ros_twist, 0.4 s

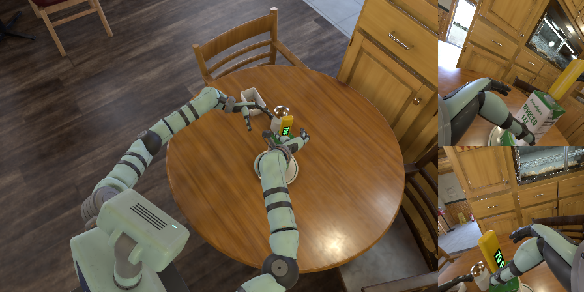R 726 141 308, 40 75 -53, 88 -47 1, 74, tips 13 -4 105, 20 83 106, 5 83 105. L 725 281 205, 2 -97 -25, -100 -2 0, 81, tips 13 10 103, 18 -89 104, 4 -89 106. Camera 178 -302 1320, 28 44 -85, 84 -55 -1

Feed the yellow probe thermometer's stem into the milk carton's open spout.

right_twist: {linear: {x: -0.065, y: -0.122, z: 0.086}, angular: {x: 0.00, y: 0.00, z: 0.00}}
right_gripper: {position: 0.075}
right_thumb: {thumb_x: 0.000, thumb_y: 0.000, thumb_z: 0.000}
right_index: {index_x: 0.000, index_y: 0.000, index_z: 0.000}
right_middle: {middle_x: 0.000, middle_y: 0.000, middle_z: 0.000}
left_twist: {linear: {x: -0.072, y: 0.085, z: 0.040}, angular: {x: 0.00, y: 0.00, z: 0.00}}
left_gripper: {position: 0.081}
left_thumb: {thumb_x: 0.000, thumb_y: 0.000, thumb_z: 0.000}
left_index: {index_x: 0.000, index_y: 0.000, index_z: 0.000}
left_middle: {middle_x: 0.000, middle_y: 0.000, middle_z: 0.000}
